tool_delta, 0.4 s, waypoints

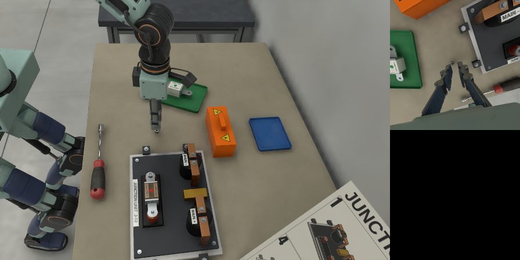R -49 609 528, 0 100 0, -1 0 -100, 18. Camera 674, 7 77 63, 100 -9 0

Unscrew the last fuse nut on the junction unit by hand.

R500527479500500535500
